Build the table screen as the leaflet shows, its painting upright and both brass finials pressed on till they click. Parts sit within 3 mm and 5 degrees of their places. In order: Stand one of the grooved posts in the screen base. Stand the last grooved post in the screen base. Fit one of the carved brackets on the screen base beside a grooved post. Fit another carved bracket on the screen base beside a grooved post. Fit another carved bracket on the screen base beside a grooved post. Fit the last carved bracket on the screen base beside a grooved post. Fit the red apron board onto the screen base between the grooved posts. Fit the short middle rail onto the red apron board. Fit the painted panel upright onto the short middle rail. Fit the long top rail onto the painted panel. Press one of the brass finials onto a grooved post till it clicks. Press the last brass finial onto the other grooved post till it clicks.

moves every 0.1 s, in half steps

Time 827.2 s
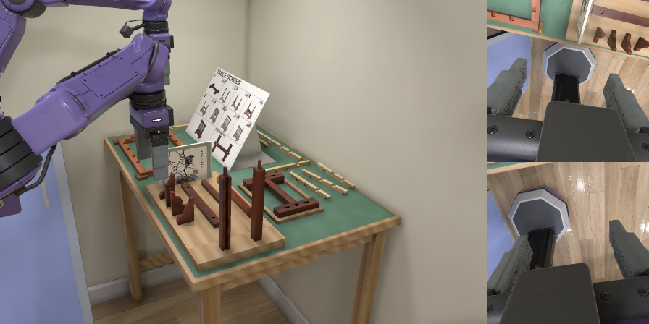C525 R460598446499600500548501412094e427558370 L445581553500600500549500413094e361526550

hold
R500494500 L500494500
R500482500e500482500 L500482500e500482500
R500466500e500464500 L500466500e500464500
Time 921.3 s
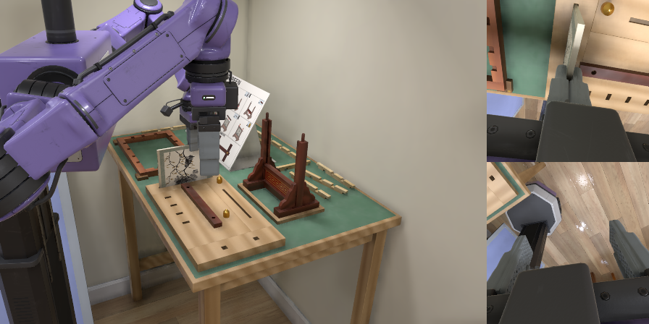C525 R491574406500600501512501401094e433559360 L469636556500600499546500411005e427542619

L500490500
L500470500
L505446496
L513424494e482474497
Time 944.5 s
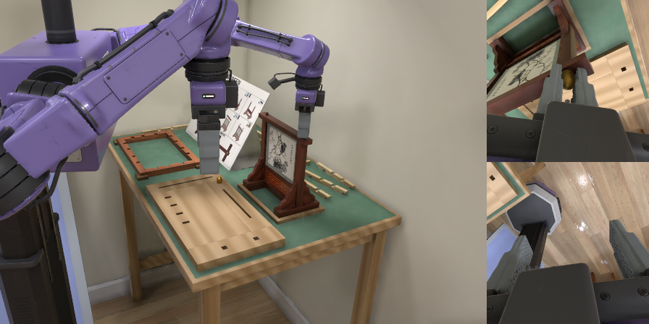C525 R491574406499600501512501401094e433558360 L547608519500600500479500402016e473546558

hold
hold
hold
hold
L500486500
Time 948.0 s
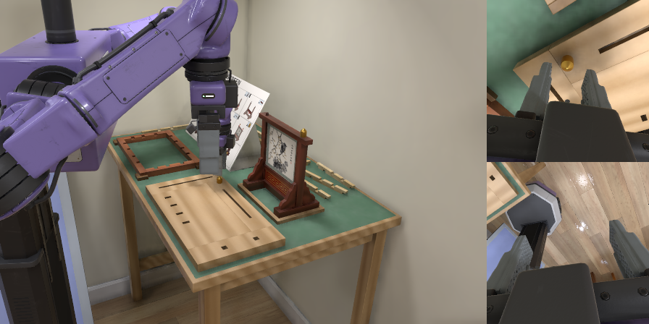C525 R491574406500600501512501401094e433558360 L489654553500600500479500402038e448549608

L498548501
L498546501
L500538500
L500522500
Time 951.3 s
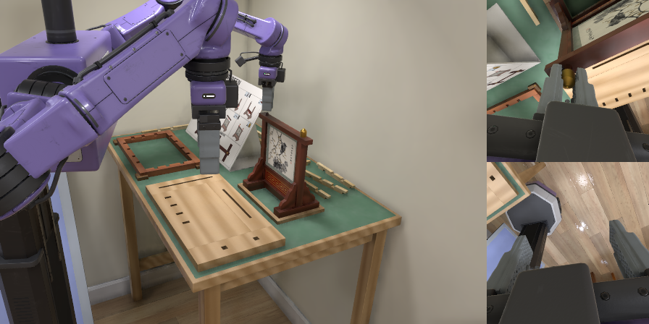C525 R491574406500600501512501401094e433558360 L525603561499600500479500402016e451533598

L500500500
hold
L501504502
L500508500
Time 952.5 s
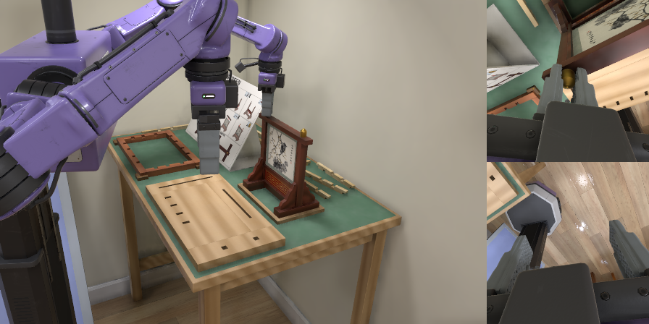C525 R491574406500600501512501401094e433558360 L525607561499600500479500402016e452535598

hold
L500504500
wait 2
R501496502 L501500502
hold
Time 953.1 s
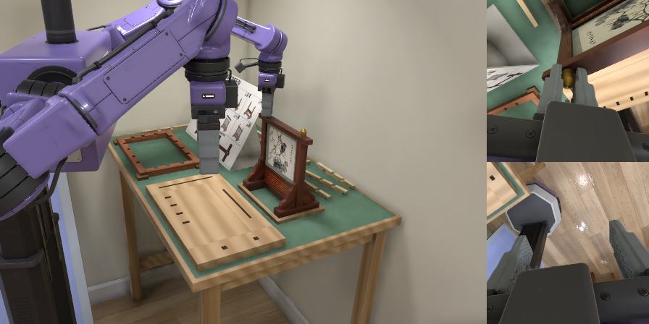C525 R491574406500600501512501401094e433558360 L525608561499600500479500402016e452535599

hold
R500498500
L500500500500500500540
L500500500500500500540
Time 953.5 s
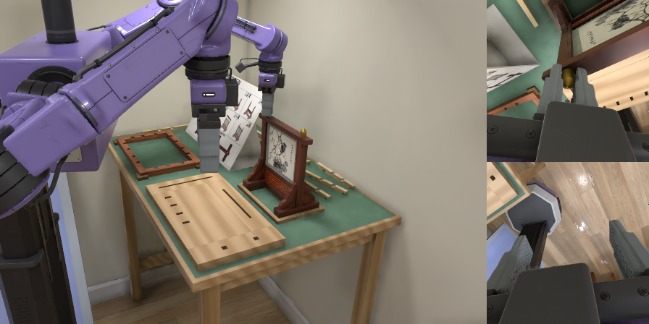C525 R491573406500600501512501401094e433558360 L525608561499600500479500402028e452535599

L500500500500500500532
hold
L500496500
L497480500
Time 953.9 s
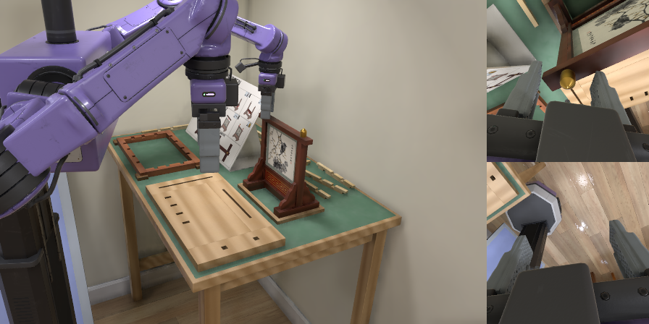C525 R491573406500600501512501401094e433558360 L525608561499600500479500402060e452535599

L496464498
L489450491
L480444477
L460444458
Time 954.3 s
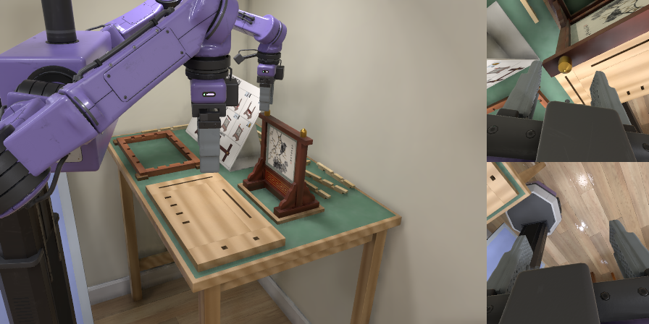C525 R492573406499600501512501401094e433558360 L523600559499600500479500402060e450531598

L444450442e476468500
L435462435e476472503
L435474438
L448484450
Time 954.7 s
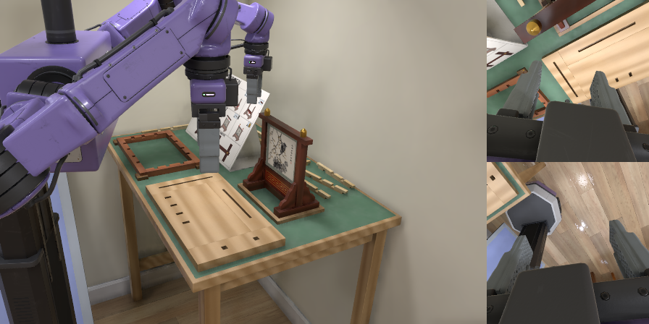C525 R491573406500600501512501401094e433558360 L512592548500600500479500402060e446526598

L466490464
L483494480
hold
hold
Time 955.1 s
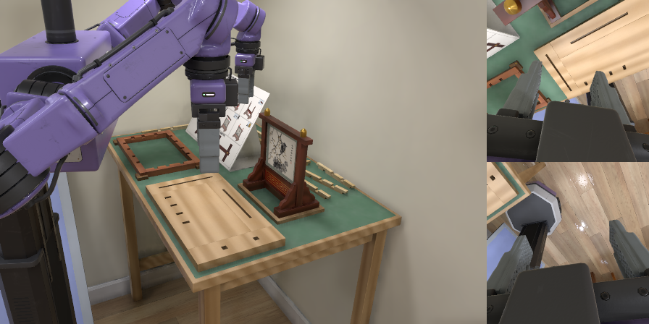C525 R491573406499600501512501401094e433558360 L508591544500600500479500402060e445523597

hold
hold
hold
hold
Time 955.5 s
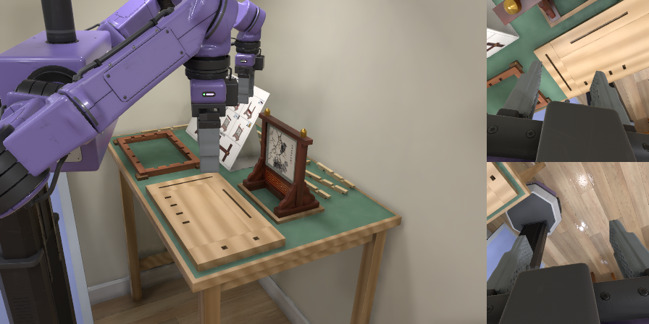C525 R491573406500600501512501401094e433558360 L508591544499600500479500402060e445523597

hold
hold
hold
hold
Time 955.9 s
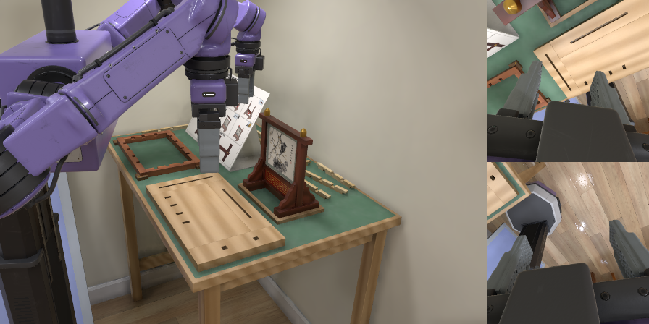C525 R491573406500600501512501401094e433558360 L508591544499600500479500402060e445523597

done
